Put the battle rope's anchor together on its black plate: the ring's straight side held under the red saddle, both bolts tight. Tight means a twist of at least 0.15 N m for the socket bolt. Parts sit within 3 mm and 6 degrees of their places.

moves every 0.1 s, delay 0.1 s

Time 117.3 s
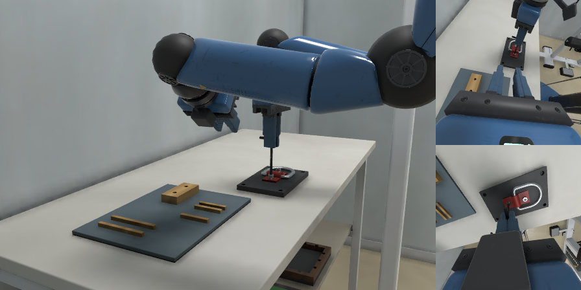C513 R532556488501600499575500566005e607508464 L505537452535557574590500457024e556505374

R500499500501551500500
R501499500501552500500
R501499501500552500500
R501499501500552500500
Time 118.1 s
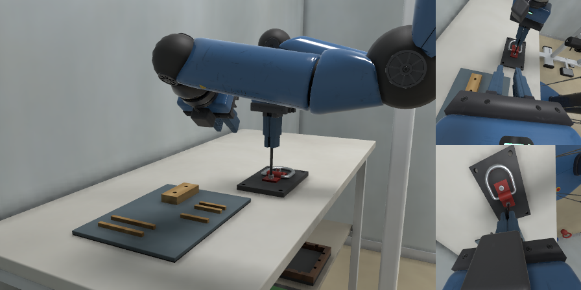C513 R532556487499600499564500423005e607509464 L505537452535557574590500457024e556505374

R500499500500546499500
R500499499501540499500
R500498499501528500500
R500498500500517500500
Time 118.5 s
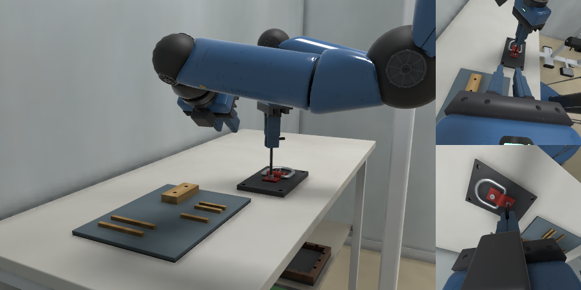C513 R531556487500600500514500401005e607509464 L505537452535557574590500457024e556505374

R500498500500508500500
hold
R501497500
hold
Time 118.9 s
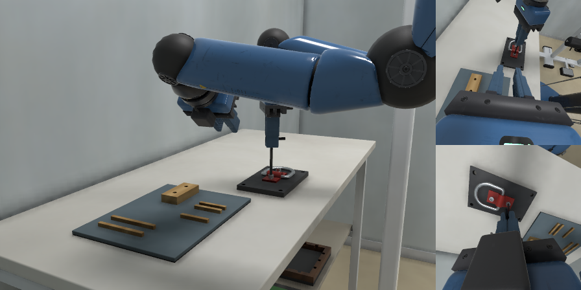C513 R531555487500600500504500400005e607508464 L505537452535557574590500457024e556505374

R501497501
R500498500500499500500
R500499500500492500500
R500499500500483500500
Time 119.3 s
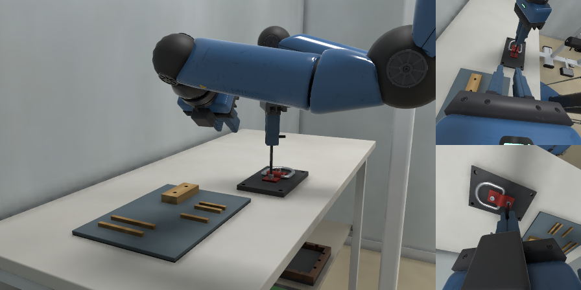C513 R531554487500600500509500400005e607508464 L505537452535557574590500457024e556505374

R500499500500472500500
R500499500500461500500
R501499500500454500500
R500499501499450500500
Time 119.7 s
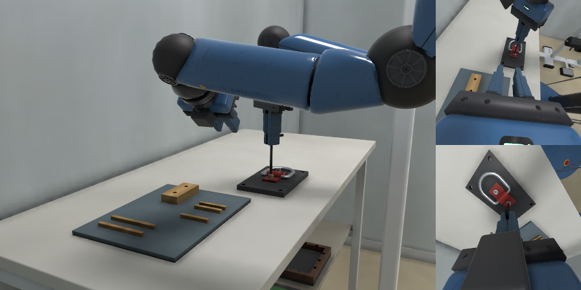C513 R532554487500600500561500420005e607509464 L505537452535557574590500457024e556505374

R500500501499449500500
R500500500500449500500
R500500499500448500500
R500499499500448500500
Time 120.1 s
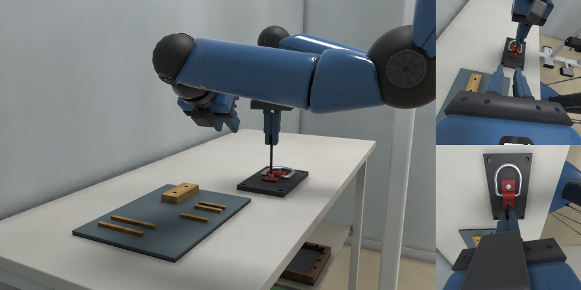C513 R532554488500600499599500488005e607508464 L505537452535557574590500457024e556505374

R500499500500449500500
R500500500500448500500
R500500499500448500500
R500500499500449500500
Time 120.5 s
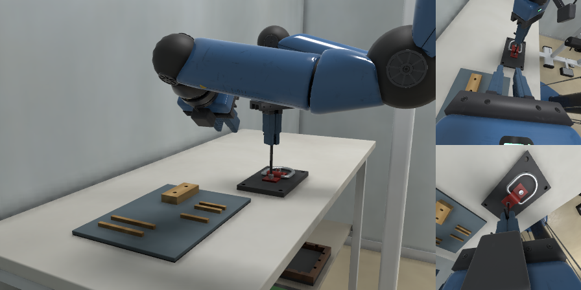C513 R532554488500600499578500562005e607508464 L505537452535557574590500457024e556505374

R500500499500449500500
R500500499500448500500
R500500500500448500500
R500500500500448500500
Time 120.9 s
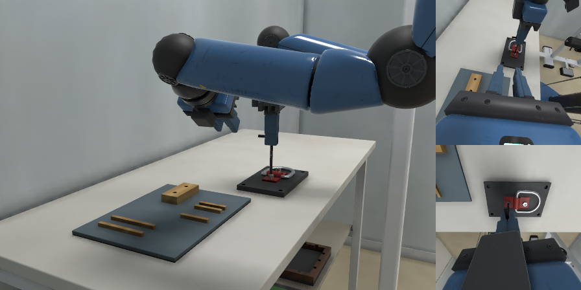C513 R532554488501600500510500600005e607508464 L505537452535557574590500457024e556505374

R500500500500448500500
R500500500500449500500
R500500500500449500500
R501500500500448500500
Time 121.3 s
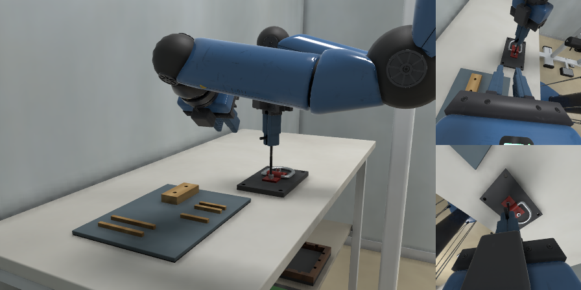C513 R531555488501600500444500583005e606508464 L505537452535557574590500457024e556505374

R502499500500448501500
R501499500500449501500
R500500501500449500500
R500500501500449500500
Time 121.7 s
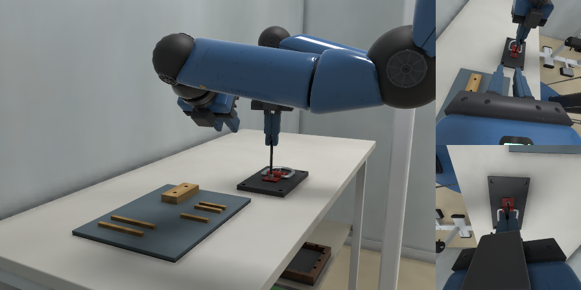C513 R531555488500600500400500508005e607508464 L505537452535557574590500457024e556505374

R500499500500454500500
R500499499501461500500
R500499499501472500500
R501499499500483500500
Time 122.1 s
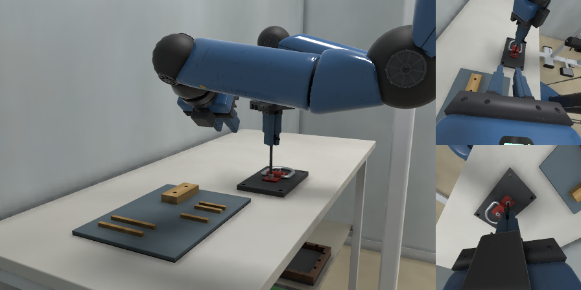C513 R531554488500600501413500451005e607508464 L505537452535557574590500457024e556505374

R501500499500492500500
hold
R500501500
R500501501499500500500
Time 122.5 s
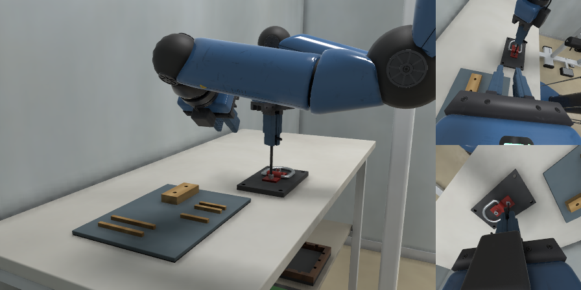C513 R531555487500600501417500444005e607509464 L505537452535557574590500457024e556505374

R500501501
R500501500
hold
hold
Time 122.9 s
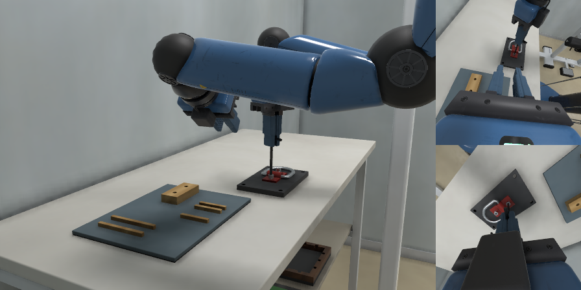C513 R531555487500600500417500444005e607508464 L505537452535557574590500457024e556505374

hold
hold
R500500500
R500501500
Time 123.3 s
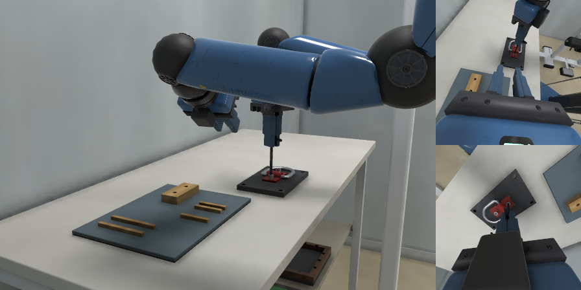C513 R531555487500600500417500444005e607508464 L505537452535557574590500457024e556505374

hold
R501501500
hold
R500500499501501500500
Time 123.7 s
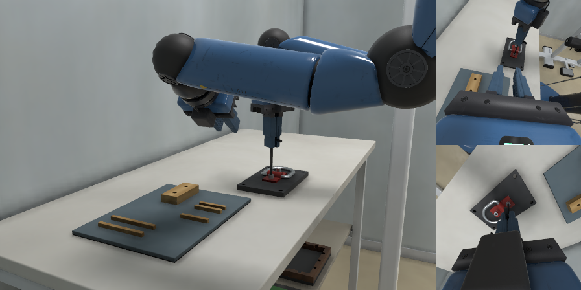C513 R531556487500600500417500444005e607509464 L505537452535557574590500457024e556505374

R500500499501507500500
R500500500500516500500
R500500500499529500500
R499500500500540500500
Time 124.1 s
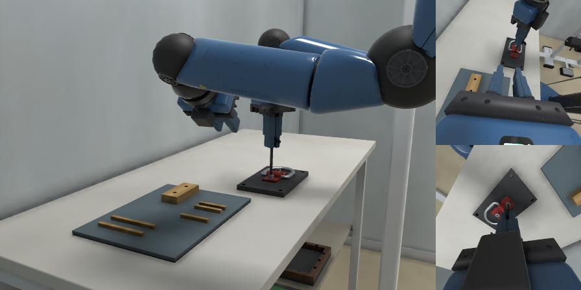C513 R531556487500600500405500468005e607509464 L505537452535557574590500457024e556505374

R499500500500546500500
R499500500500550500500
R499500500500551500500
R501500500500551501500
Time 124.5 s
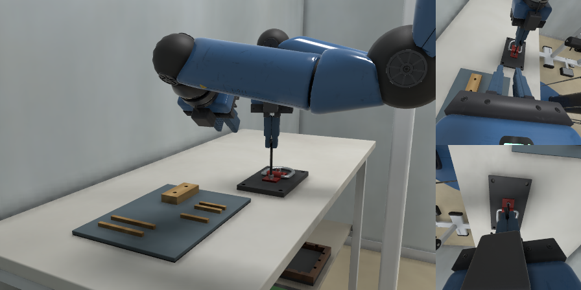C513 R531556488501600500409501541005e606508464 L505537452535557574590500457024e556505374

R501500500500552501500
R500500500500552500500
R500500500500551500500
R500500500500551500500
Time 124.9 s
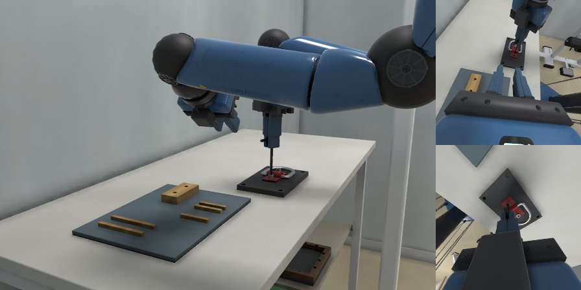C513 R532556488500600500465500594005e607509464 L505537452535557574590500457024e556505374

R500499501500552500500
R500499501500552500500
R500499501500552500500
R500499501500552500500
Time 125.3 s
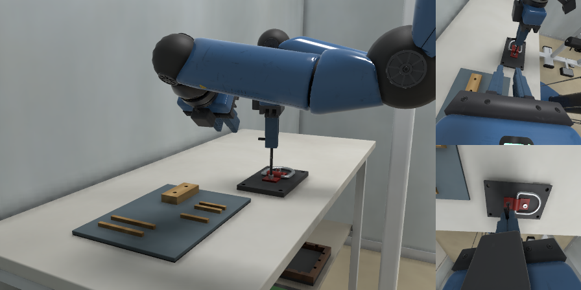C513 R532556488501600500534500594005e607509464 L505537452535557574590500457024e556505374

R500499501500551500500
R500499500501551500500
R500499500501552500500
R500499500501552500500
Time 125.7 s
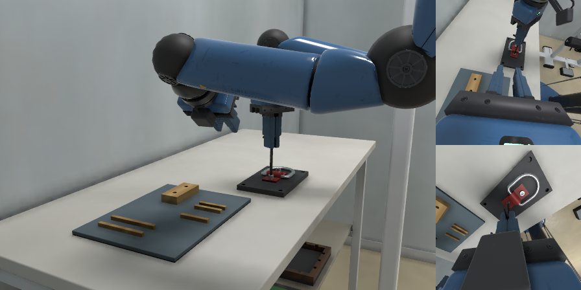C513 R532556487501600499595500532005e607508464 L505537452535557574590500457024e556505374

R501499501500552501500
R500499500500551501500
R500499499501551500500
R500499499501552500500
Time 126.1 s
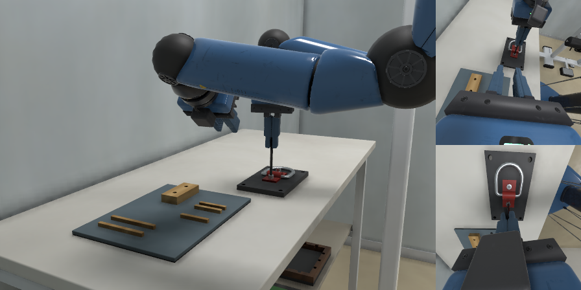C513 R532556487500600499593500464005e607509464 L505537452535557574590500457024e556505374

R500499500500552500500
R500499500500551500500
R500499500500546500500
R501499500500539501500
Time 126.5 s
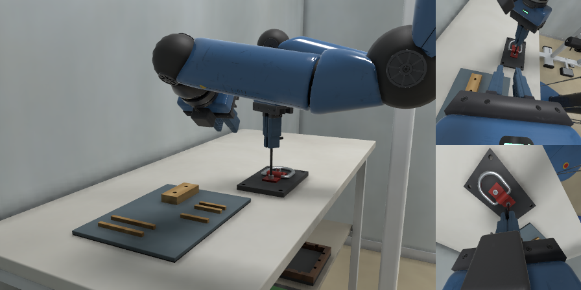C513 R531556487500600500540500408005e607508464 L505537452535557574590500457024e556505374

R501499500500528501500
R500499500500517500500
R501499500500508500500
hold
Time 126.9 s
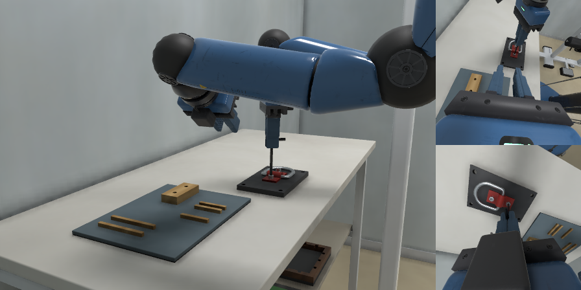C513 R531556487500600499504499400005e607509464 L505537452535557574590500457024e556505374

hold
hold
R500498500
R500497501
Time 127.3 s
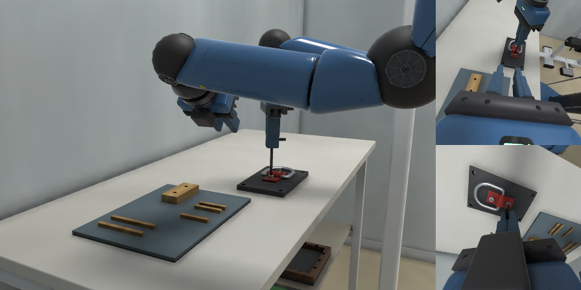C513 R531556487499600499504500400005e608509464 L505537452535557574590500457024e556505374

R500495501
R500494500
R501495499
R501496500500499499500
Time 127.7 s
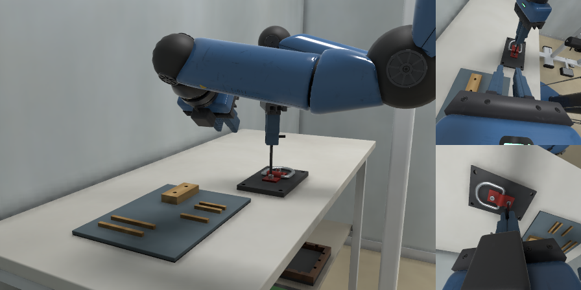C513 R531554487499600500504500400005e607509464 L505537452535557574590500457024e556505374

R503496502500492500500
R503496505500485500500
R504498508500483500500
R505499511500483500500
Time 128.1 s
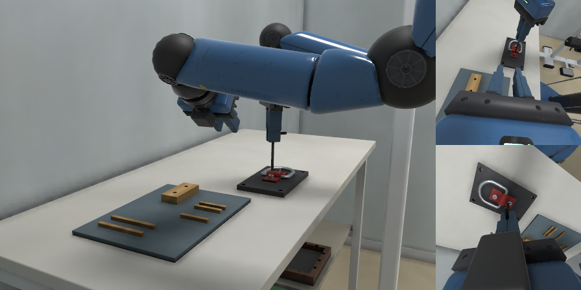C513 R533552489499600500522500402005e607509464 L505537452535557574590500457024e556505374

R507500513500482500500
R508500513500482500500
R508500511501482500500
R507500510501482500500
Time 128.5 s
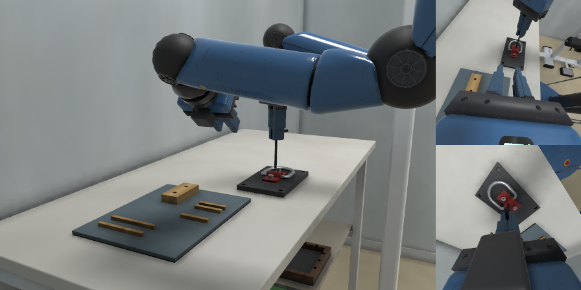C513 R536553495499600500548500412005e609509466 L505537452535557574590500457024e556505374

R506499509500482500500
R504499507500482500500
R502500504500480500500
R500500501500477500500
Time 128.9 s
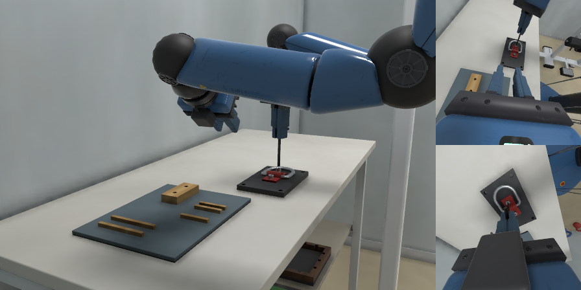C513 R538553498499600500572500430005e610509467 L505537452535557574590500457024e556505374

R500500500500466500500
R500500500500456500500
R500499500500452500500
R499499500500451500500
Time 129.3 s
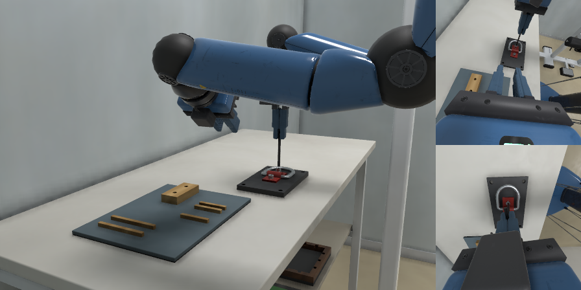C513 R538553498500600499597500476005e610509467 L505537452535557574590500457024e556505374

R499499500500450500500
R500499500500450500500
R500500500500450500500
R500500500500451500500
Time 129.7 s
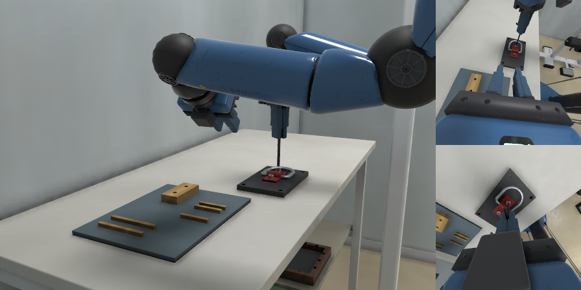C513 R538553499500600499581500558005e609509467 L505537452535557574590500457024e556505374

R500500501500451500500
R500500500501450500500
R500500499501450500500
R500500499500450500500
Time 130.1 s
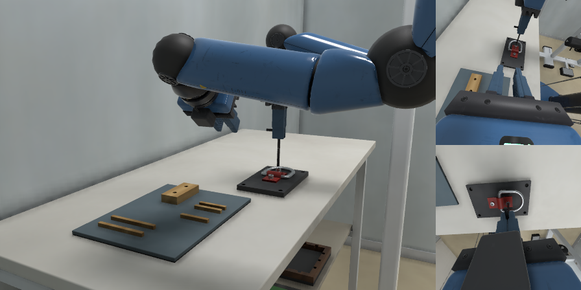C513 R538553499500600500518500598005e609509467 L505537452535557574590500457024e556505374

R500499499500451500500
R500499500500451500500
R501500500500450500500
R501500500500450500500
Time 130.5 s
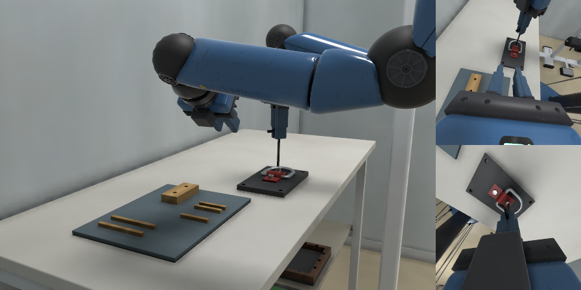C513 R537553499500600500453500588005e609509467 L505537452535557574590500457024e556505374

R501499500500451500500
R500499500500451500500
R500499500500450500500
R500500500500450500500
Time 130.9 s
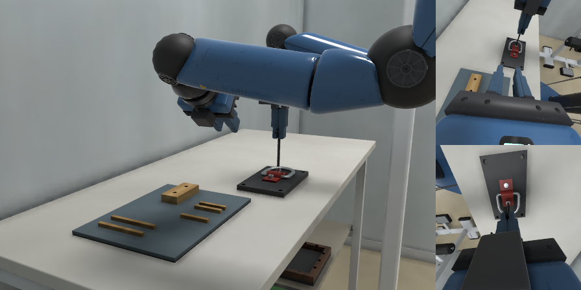C513 R537553499500600500402500522005e609509467 L505537452535557574590500457024e556505374

R499500500500451500500
R499500499500451500500
R500500499500450500500
R502500500500452501500
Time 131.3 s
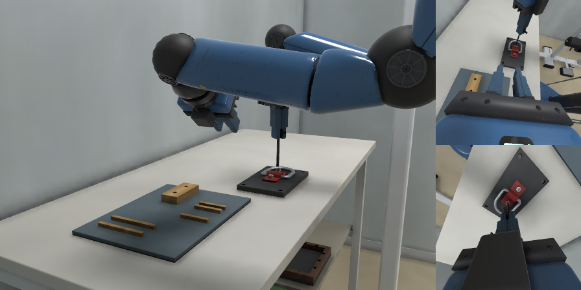C513 R536553498500600500415500448005e609509467 L505537452535557574590500457024e556505374

R502499500500464501500
R501499500500478500500
R501501500500490500500
R500502500
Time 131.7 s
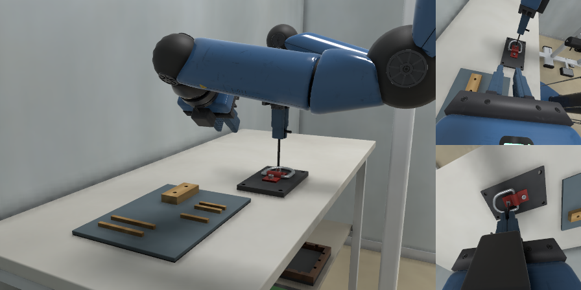C513 R537553498499600500440500420005e609509467 L505537452535557574590500457024e556505374

R500502500
R500502499
hold
R500501500
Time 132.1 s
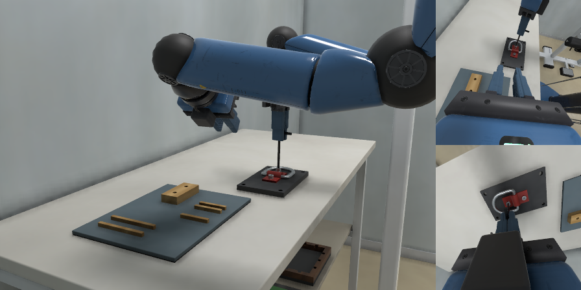C513 R537554498499600500440500420005e610509467 L505537452535557574590500457024e556505374

hold
hold
hold
hold
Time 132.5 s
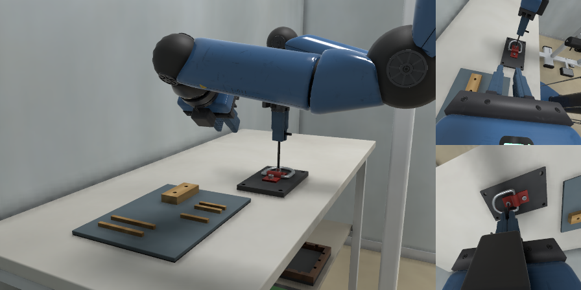C513 R537554498499600500440500420005e610509466 L505537452535557574590500457024e556505374

hold
R500500500
R500501500
R500501501
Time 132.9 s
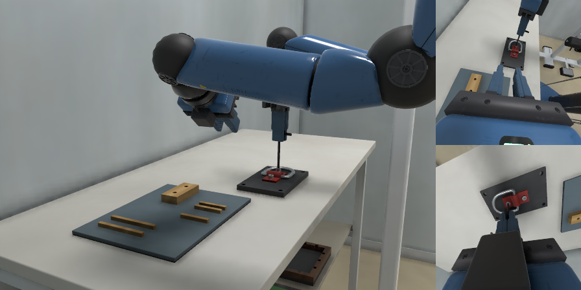C513 R537554498499600500440500420005e610509467 L505537452535557574590500457024e556505374

R500501501
hold
R499500500501501500500
R500500500501509500500
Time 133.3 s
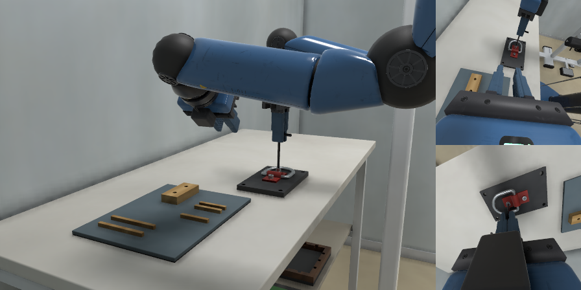C513 R537555498499600500440500420005e610509467 L505537452535557574590500457024e556505374

R500500500500520500500
R500500500500535500500
R500500500500546500500
R500500500500550500500
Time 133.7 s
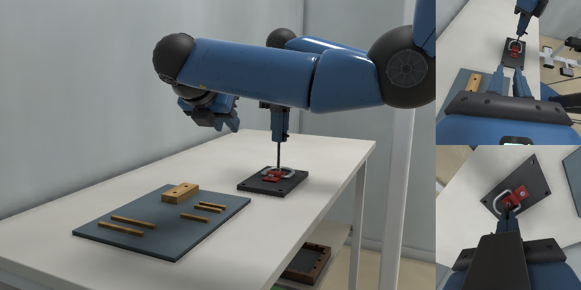C513 R537555498500600500409500459005e610509467 L505537452535557574590500457024e556505374

R500500499501552500500
R500500500501552500500
R500500501500551500500
R500500501500551500500
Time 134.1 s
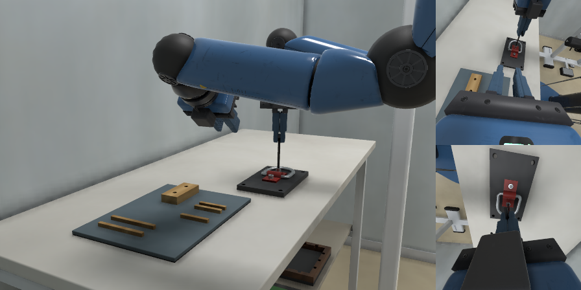C513 R537555499500600501404500527005e610509466 L505537452535557574590500457024e556505374

R500500501500552500500
R499500501500552500500
R499500500501552500500
R499500500501551500500
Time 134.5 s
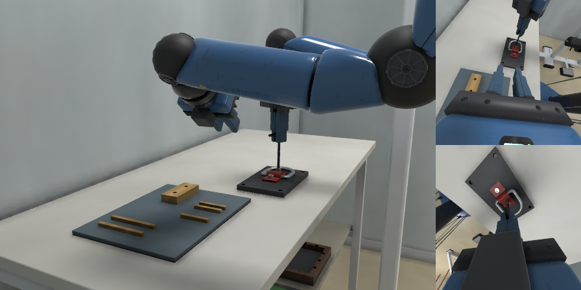C513 R537555499501600500453501588005e609509467 L505537452535557574590500457024e556505374

R500500500500551501500
R500500500500552501500
R499500500500552500500
R499500500500551500500
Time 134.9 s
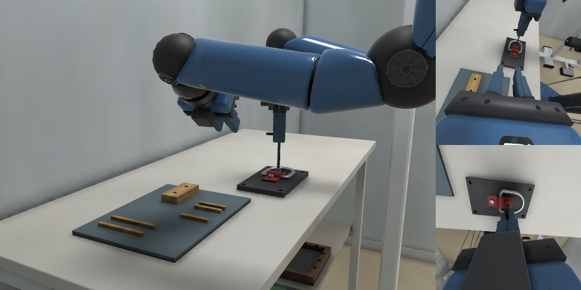C513 R538555499501600500539500592005e609509467 L505537452535557574590500457024e556505374

R500500500500551501500
R501500501500552501500
R501500500500552501500
R500499500500552500500
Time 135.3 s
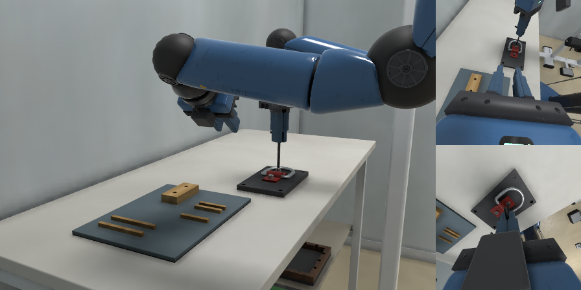C513 R538555498500600499593500536005e610509467 L505537452535557574590500457024e556505374

R500499500500552500500
R500499500500551500500
R500499500500551500500
R500499501500552500500
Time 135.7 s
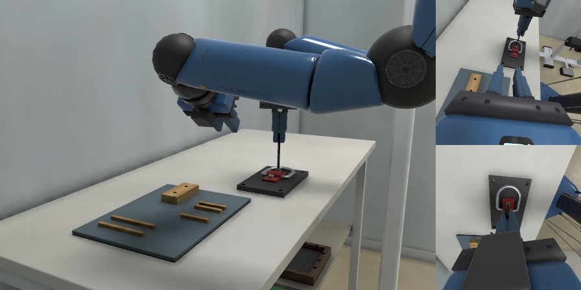C513 R538555498500600499595500468005e610509467 L505537452535557574590500457024e556505374

R500499500501552500500
R500499500501552500500
R501499500501551501500
R500499500500550501500
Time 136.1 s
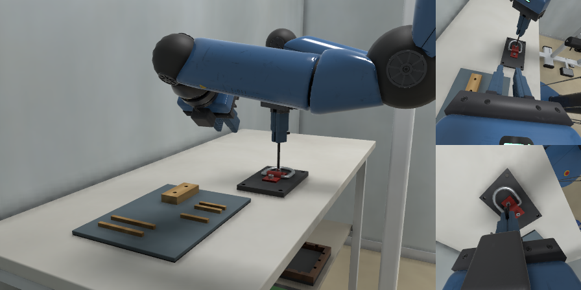C513 R538555498500600500543500410005e609509467 L505537452535557574590500457024e556505374

R499499500500547500500
R499499500500535500500
R499499500501521500500
R500498500501510501500
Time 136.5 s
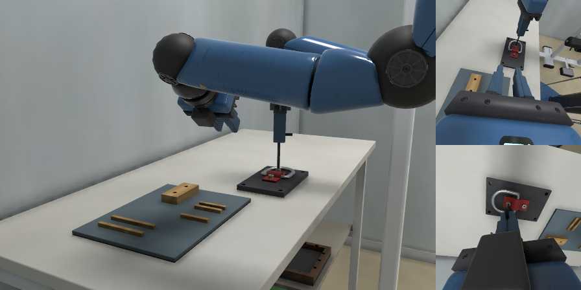C513 R537555498500600500481500402005e609509467 L505537452535557574590500457024e556505374

R501497501500503501500
R501497501
R500496501
hold
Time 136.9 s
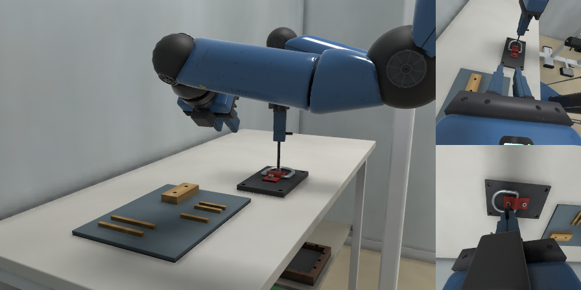C513 R537554498499600499478499402005e610509467 L505537452535557574590500457024e556505374

R501498499501498500500
R501499499500489500500
R501500499500478500500
R500500499500464500500
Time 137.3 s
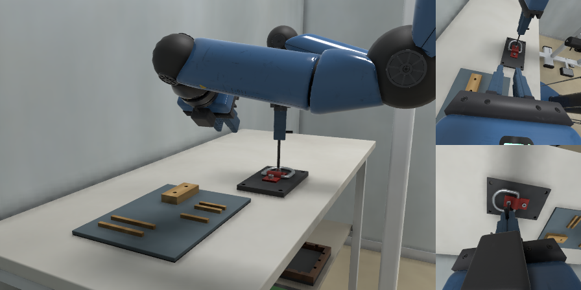C513 R537553498499600500490500400005e610509467 L505537452535557574590500457024e556505374

R500500500500453500500
R499499500500448500500
R499499500500447500500
R500500500500447500500
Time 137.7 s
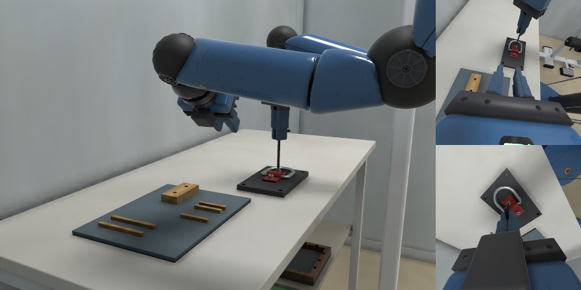C513 R538553498499600500566500425005e610509467 L505537452535557574590500457024e556505374

R500500501500447500500
R500500501500446500500
R500499501500447500500
R501499500500447500500
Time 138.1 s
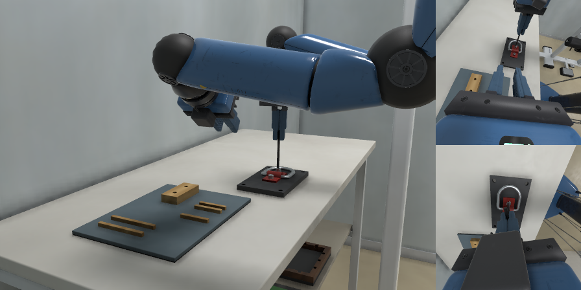C513 R538554499500600499600500498005e609509467 L505537452535557574590500457024e556505374

R501500500500447500500
R500500499500447500500
R500500498501447500500
R500500499501447500500
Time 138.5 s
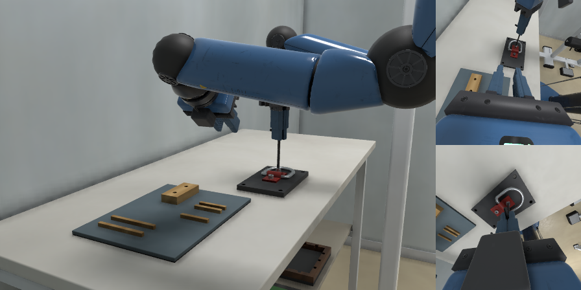C513 R538554499500600500570500572005e610509467 L505537452535557574590500457024e556505374

R500499500500446500500
R500499500500446500500
R500500500500447500500
R500500500500447500500
